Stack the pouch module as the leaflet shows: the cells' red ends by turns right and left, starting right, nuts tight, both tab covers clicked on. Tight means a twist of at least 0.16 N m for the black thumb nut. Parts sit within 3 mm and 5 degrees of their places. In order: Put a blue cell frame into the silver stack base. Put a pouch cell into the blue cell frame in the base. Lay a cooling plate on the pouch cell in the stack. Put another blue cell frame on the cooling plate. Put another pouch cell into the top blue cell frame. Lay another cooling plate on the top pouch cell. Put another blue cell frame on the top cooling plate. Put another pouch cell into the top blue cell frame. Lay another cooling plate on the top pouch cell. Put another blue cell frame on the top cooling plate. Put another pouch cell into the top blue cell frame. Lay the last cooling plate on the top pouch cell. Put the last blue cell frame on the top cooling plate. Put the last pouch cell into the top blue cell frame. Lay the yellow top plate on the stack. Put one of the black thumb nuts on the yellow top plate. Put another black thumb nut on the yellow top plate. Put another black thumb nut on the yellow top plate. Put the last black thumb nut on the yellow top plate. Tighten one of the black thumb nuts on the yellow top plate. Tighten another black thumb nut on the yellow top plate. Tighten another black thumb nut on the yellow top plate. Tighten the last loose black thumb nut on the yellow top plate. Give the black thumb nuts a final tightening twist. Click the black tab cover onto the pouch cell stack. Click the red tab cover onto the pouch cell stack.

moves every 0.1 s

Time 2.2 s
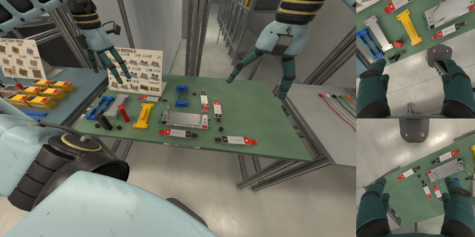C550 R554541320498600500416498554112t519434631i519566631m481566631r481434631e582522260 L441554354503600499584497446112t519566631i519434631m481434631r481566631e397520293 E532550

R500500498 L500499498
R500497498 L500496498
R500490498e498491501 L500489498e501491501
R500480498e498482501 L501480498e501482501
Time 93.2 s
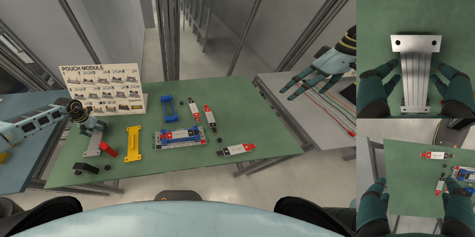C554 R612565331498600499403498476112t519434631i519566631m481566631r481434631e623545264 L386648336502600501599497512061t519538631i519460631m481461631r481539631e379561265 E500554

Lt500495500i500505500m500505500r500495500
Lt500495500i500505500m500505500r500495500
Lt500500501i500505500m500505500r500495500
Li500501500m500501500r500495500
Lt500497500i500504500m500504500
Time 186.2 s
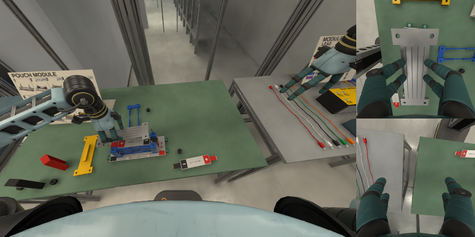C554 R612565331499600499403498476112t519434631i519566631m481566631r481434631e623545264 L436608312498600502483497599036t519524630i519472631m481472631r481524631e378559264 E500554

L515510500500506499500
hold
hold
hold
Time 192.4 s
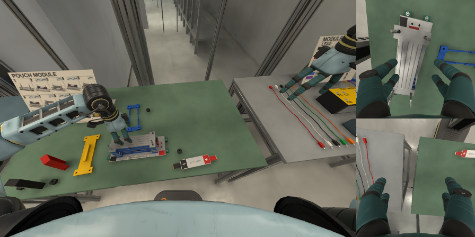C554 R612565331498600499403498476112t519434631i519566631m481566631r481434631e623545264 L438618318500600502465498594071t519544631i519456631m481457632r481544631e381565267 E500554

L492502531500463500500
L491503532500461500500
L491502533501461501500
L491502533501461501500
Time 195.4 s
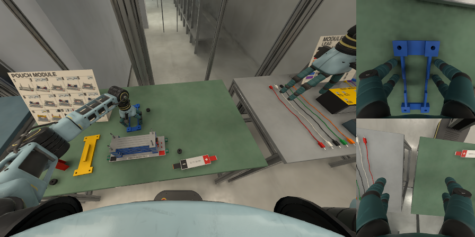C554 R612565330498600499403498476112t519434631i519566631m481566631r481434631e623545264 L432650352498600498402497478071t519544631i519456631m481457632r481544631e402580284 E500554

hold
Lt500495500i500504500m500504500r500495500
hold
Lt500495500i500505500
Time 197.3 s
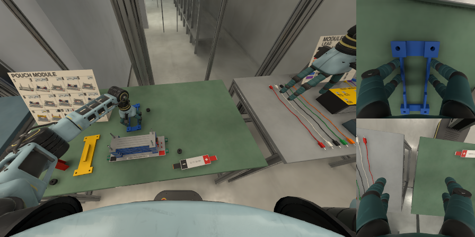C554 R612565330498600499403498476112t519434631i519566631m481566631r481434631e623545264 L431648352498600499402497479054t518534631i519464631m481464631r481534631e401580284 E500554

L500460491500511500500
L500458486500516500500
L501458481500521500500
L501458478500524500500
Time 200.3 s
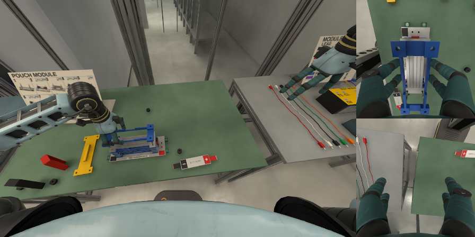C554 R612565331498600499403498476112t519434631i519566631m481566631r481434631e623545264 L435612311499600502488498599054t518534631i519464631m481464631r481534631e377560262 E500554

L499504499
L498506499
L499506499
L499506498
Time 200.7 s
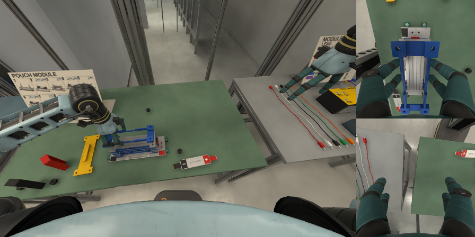C554 R612565331498600499403498476112t519434631i519566631m481566631r481434631e623545264 L434614312499600502488498599054t518534631i519464631m481464631r481534631e377560261 E500554

L500506498
L501506498
L501505498501500501500
L501505498502500501500
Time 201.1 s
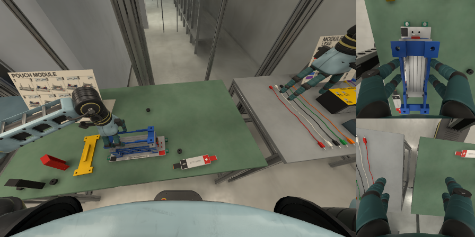C554 R612565331498600499403498476112t519434631i519566631m481566631r481434631e623545264 L435616311499600503488497599054t518534631i519464631m481464631r481534631e378561261 E500554

L501506498503500502500
L501507498
L500507498502500501500
L500507498
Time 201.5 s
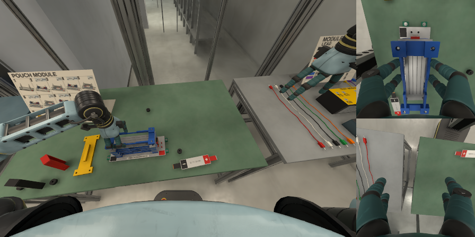C554 R612565331498600499403498476112t519434631i519566631m481566631r481434631e623545264 L435619311497600505488495599054t518534631i519464631m481464631r481534631e378562261 E500554

L500507498
L499508498
L499508498
L499508497
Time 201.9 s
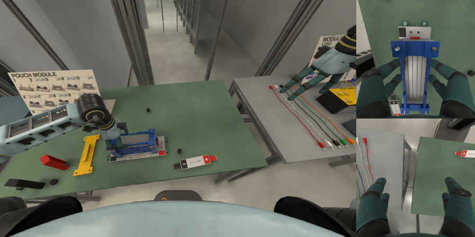C554 R612565331498600499403498476112t519434631i519566631m481566631r481434631e623545264 L435621311497600506488494599054t518534631i519464631m481464631r481534631e378562261 E500554

L499506497
L499504498
hold
hold
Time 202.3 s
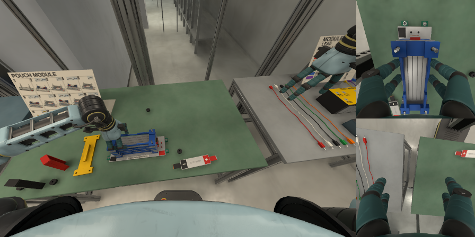C554 R612565330498600499403498476112t519434631i519566631m481566631r481434631e623545264 L434623311497600506488494599054t518534631i519464631m481464631r481534631e378563260 E500554

L500500498
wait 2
L499503498499500499500
L499506498498500497500
L499509498
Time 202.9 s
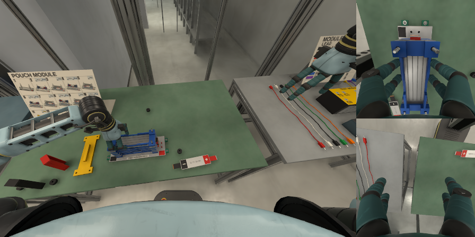C554 R612565330498600499403498476112t519434631i519566631m481566631r481434631e623545264 L434624311498600504488496599054t518534631i519464631m481464631r481534631e378563260 E500554

L499509498498500498500t500490498i500516497m500515498r500484497
L500506498t500497500i500505500m500505500r500495500
L500503498t500501500i500499500m500499500r500501500
Lt500503500i500497500m500497500r500503500
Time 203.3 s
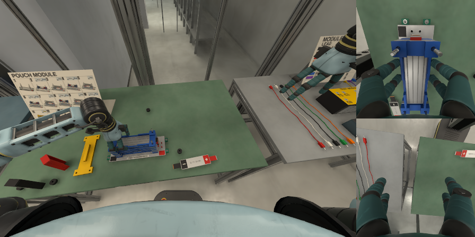C554 R612565331498600499403498476112t519434631i519566631m481566631r481434631e623545264 L435626311500600503488497599057t518536631i519463631m481463631r481536631e378563260 E500554

Lt500504500i500495500m500495500r500504500
Lt500507500i500492500m500492500r500507500
Lt500506500i500495500m500495500
Lm500498500r500504500
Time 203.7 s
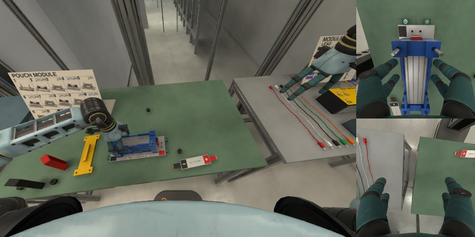C554 R612565331498600499403498476112t519434631i519566631m481566631r481434631e623545264 L435626311500600503488497599070t518543631i519457631m481457631r481543631e378563260 E500554

L500498499t500501500r500501500
L500490500
L500479500t500494500i500505500m500505500r500495500
L503465500t500496500i500506500
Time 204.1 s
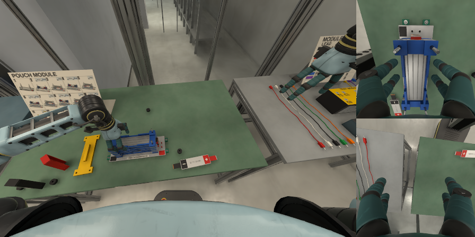C554 R612565331498600499403498476112t519434631i519566631m481566631r481434631e623545264 L435622311500600503488497599066t518541631i519459631m481459631r481541631e378563261 E500554

L507457498t500496500i500505500
L516462497500499500500t500495500i500508500m500507500r500493500
L525472495t500499500i500502500m500502500r500498500
L535485493i500499500m500499500r500501500e515509529
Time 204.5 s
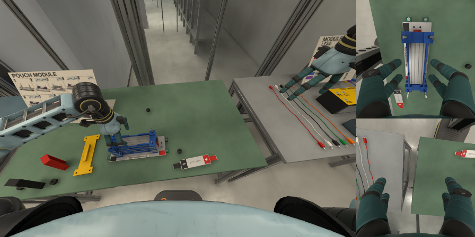C554 R612565331499600499403498476112t519434631i519566631m481566631r481434631e623545264 L440611310500600503487497599056t518537631i519464631m481464631r481536631e379562264 E500554

L540493492m500498500r500502500
L542498491500499500500
L542499490
L540500490500499500500
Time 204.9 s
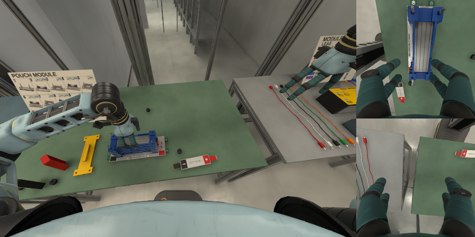C554 R612565331499600499403498476112t519434631i519566631m481566631r481434631e623545264 L454610308499600503487497599060t518538631i519462631m481462631r481538631e385566275 E500554

L540499490
L540500490500499500500e528505531
L541499489e529499531
L541499490500499499500e530492531
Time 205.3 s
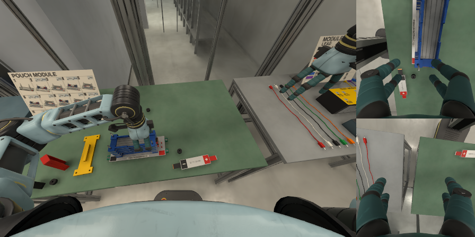C554 R612565331499600499403498476112t519434631i519566631m481566631r481434631e623545264 L467610305499600503486497599060t518538631i519462631m481462631r481538631e395569285 E500554

L540500490e532492529
L539503491499499499500e533499525
L538507491
L536512492500499499500
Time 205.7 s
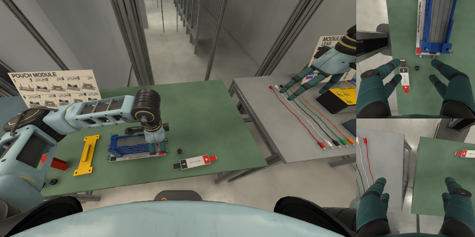C554 R612565331498600499403498476112t519434631i519566631m481566631r481434631e622545264 L480611302499600502485498599060t518538631i519462631m481462631r481538631e405568294 E500554

L536517492500499500500
L535521491
L536523490500499499500
L535524489501499499500
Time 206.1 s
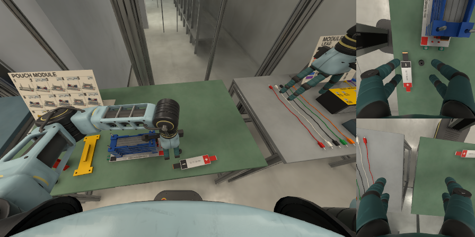C554 R612565330498600499403498476112t519434631i519566631m481566631r481434631e622545264 L492618299498600502483498599060t518538631i519462631m481462631r481538631e417572298 E500554

L535524490
L535524492501499499500
L535523493
L535523492500499499500
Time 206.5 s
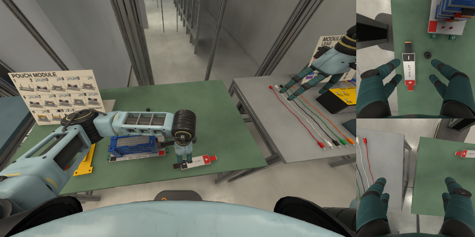C554 R612565331498600499403498476112t519434631i519566631m481566631r481434631e622545264 L504626297498600502483497598060t518538631i519462631m481462631r481538631e428577300 E500554

L534523492
L535523492
L533523493500499499500
L528524494
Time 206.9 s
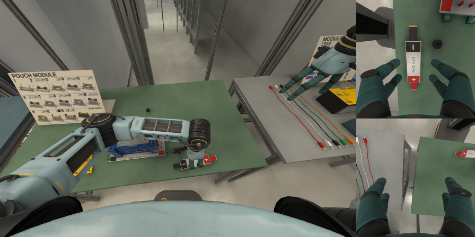C554 R612565331498600499403498476112t519434631i519566631m481566631r481434631e622545264 L516634295498600502482498598060t518538631i519462631m481462631r481538631e440580299 E500554

L521524495
L512518496
hold
L501503499
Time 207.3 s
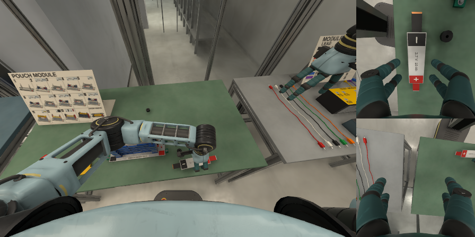C554 R612565331498600499403498476112t519434631i519566631m481566631r481434631e622545264 L520639294499600502481498598060t518538631i519462631m481462631r481538631e445583298 E500554

hold
hold
hold
L499507499
L499515500501500500500
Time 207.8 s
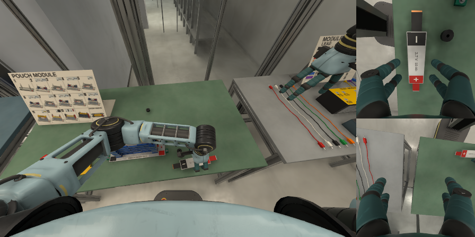C554 R612565331498600499403498476112t519434631i519566631m481566631r481434631e622545264 L520641294499600502481498598060t518538631i519462631m481462631r481538631e445583297 E500554

L499523500
L498526500
L498524500
L498519500
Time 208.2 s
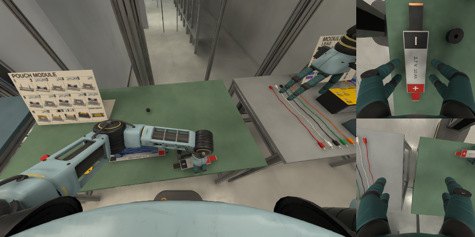C554 R612565331498600499403498476112t519434631i519566631m481566631r481434631e622545264 L520649294499600502481497598060t518538631i519462631m481462631r481538631e445586296 E500554

L498511500
hold
hold
Lt500495500i500505500m500505500r500495500
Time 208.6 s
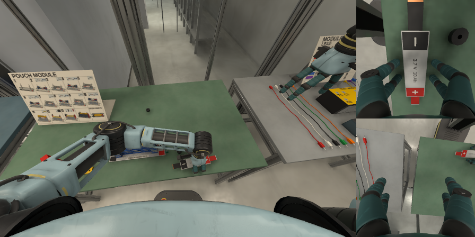C554 R612565331498600499403498476112t519434631i519566631m481566631r481434631e622545264 L520651295499600503481497598060t518538631i519462631m481462631r481538631e445586295 E500554

hold
Lt500495500i500505500r500495500
Lt500495500i500505500m500505500r500495500
Lt500495500i500505500m500505500r500495500
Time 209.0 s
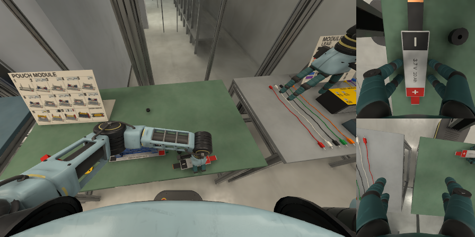C554 R612565331498600499403498476112t519434631i519566631m481566631r481434631e622545264 L520651295499600503481497598047t518531631i519468631m481466631r481533631e445586295 E500554

Lt500495500i500505500m500505500r500495500
L499501499t500495500i500505500m500505500r500495500
Lt500501500i500499500m500505500r500495500
Lt500501500m500505500r500495500
Lt500498499i500503499m500503499r500497499
Lt500492499i500512498m500511498r500489498
Lt500487497i500519496m500519495r500481495
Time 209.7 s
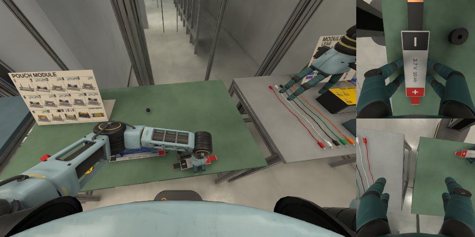C554 R612565331498600499403498476112t519434631i519566631m481566631r481434631e622545264 L520651295499600503481497598041t518528631i519470631m481470631r481528631e445586295 E500554

Lt500486497i500521495m500521495r500479494
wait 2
L498486499
L496472499
L491462500
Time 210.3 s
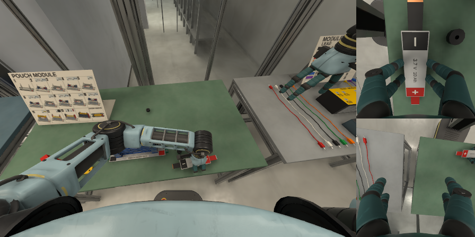C554 R612565331498600499403498476112t519434631i519566631m481566631r481434631e622545264 L519647294499600503481497598040t518527631i519471631m481471631r481528631e444585296 E500554

L484462501
L477463503
L472464505500501500500
L469464506
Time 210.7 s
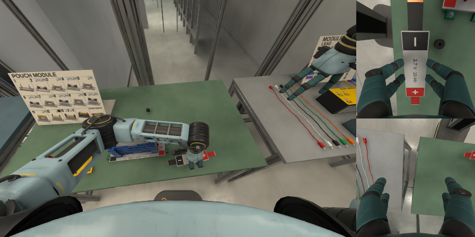C554 R612565331498600499403498476112t519434631i519566631m481566631r481434631e622545264 L513635295499600503481497598040t518527631i519471631m481471631r481528631e438581299 E500554

L469465507
L470466508
L471467508500501501500
L471468507
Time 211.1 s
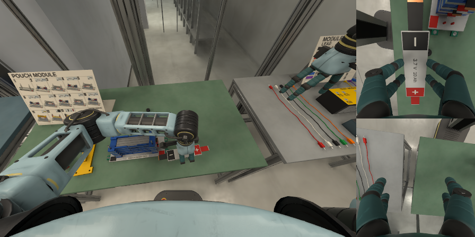C554 R612565330498600499403498476112t519434631i519566631m481566631r481434631e622545264 L504624298500600503482497598040t518527631i519471631m481471631r481528631e429576300 E500554

L471468507
L468470507500501501500e472475502
L466472507e468473500
L463478508499501500500e465477495
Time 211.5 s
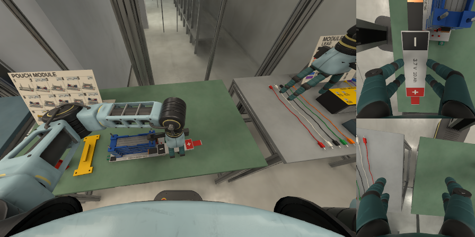C554 R612565330498600499403498476112t519434631i519566631m481566631r481434631e622545264 L494615301499600503483496599040t518527631i519471631m481471631r481528631e420570300 E500554

L462484508499501500500e464484490
L460491509
L458495509500502500500
L457497508
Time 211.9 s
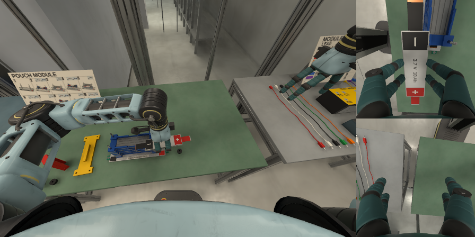C554 R612565330498600499403498476112t519434631i519566631m481566631r481434631e622545264 L482611304500600503485497599040t518527631i519471631m481471631r481528631e407565296 E500554

L457498508
L458499508500501501500
L458500508500501501500
L459500507
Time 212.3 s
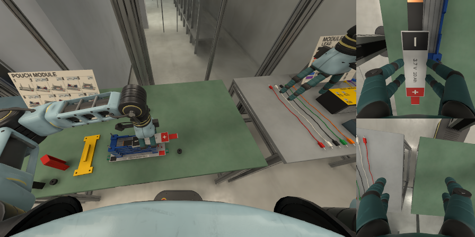C554 R612565330498600499403498476112t519434631i519566631m481566631r481434631e623545264 L469611307500600503486497599040t518527631i519471631m481471631r481528631e396563288 E500554

L459500507500501500500
L459499507500501500500
L459500507
L461506507500501501500
